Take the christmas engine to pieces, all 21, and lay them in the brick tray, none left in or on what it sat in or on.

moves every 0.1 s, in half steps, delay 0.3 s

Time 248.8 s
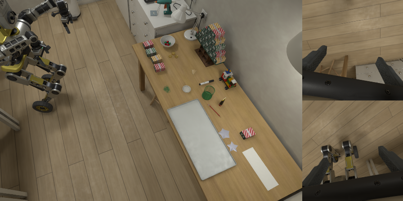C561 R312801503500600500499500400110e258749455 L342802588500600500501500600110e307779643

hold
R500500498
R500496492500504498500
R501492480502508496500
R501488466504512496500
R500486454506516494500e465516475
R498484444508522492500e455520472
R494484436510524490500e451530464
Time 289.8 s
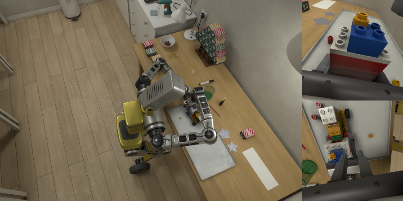C561 R584828418499600500409500458023e591778346 L594854414536531412408500462064e527825515

R502518502
hold
hold
hold
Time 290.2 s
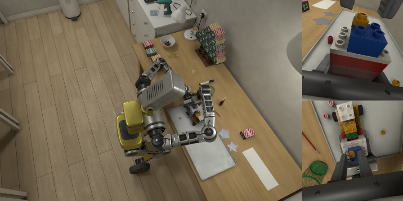C561 R593831422499600500408499462023e592780350 L594854414536531412408500462064e527825515

R500502500500502500500
R502502502500502500477
hold
hold
R500502500
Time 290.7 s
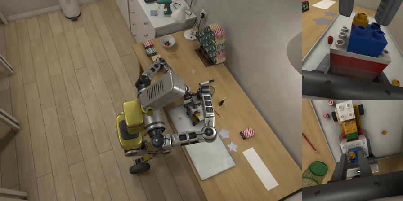C561 R593832422499600500407499462023e592781350 L594854414536531412408500462064e527825515

hold
R500496498
R500488498
R500476500
R500468500
R500480500
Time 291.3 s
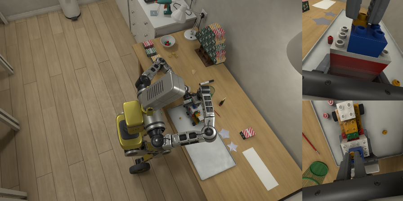C561 R593831422499600500407499462008e592780350 L594854414536531412408501462064e527825515

R500494500
hold
hold
hold
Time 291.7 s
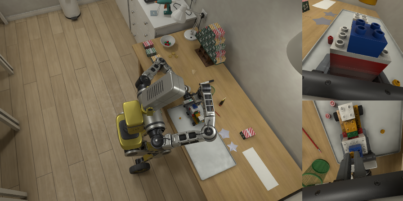C561 R593827422499600500407500462008e591779350 L594854414536531412408500462064e527825515

R479498485
R456500467
R441516454
R433536448e499500452
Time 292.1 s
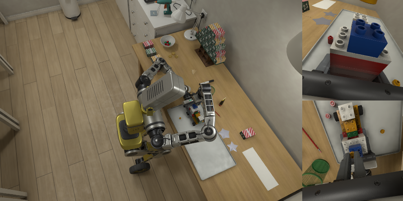C561 R593827422499600500407499462008e591779350 L594854414536531412408500462064e527825515

R433558450e503512456
R443574456500500500500
R456588469
R467592480
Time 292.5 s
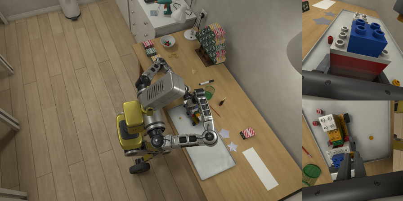C561 R580832412500600501407500462008e591779339 L594854414536531412408500462064e527825515

R483584489
R494568494
R498546498
R500528500
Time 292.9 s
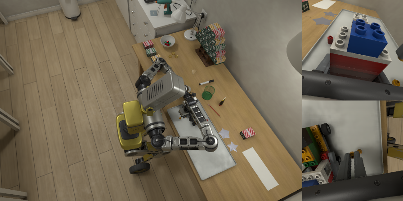C561 R571848406500600500407500462008e593786337 L594854414536531412408500462064e527825515

R500514500
hold
R500500500
hold
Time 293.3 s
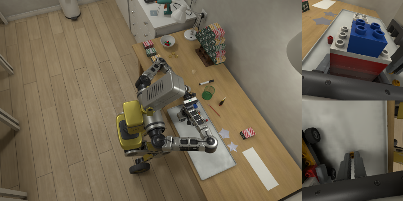C561 R570859405500600501407500462008e594792338 L594854414536531412408500462064e527825515

R502500500498500500515
hold
R500500500
hold
